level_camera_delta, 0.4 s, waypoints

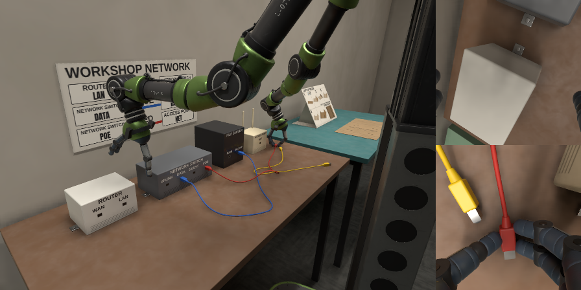R 328 498 1366, -7 100 2, -93 -7 36, 11, tips 0 -15 144, 12 14 146, -12 13 146. L -277 339 764, -30 94 15, 84 34 -42, 126, tips 0 75 145, 12 -74 147, -12 -74 147. Base. Camera 514, 0 35 94, 100 0 0

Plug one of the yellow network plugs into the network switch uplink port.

R501476499500500500489t500504499i500496499m500496499 L500500501 B500500500
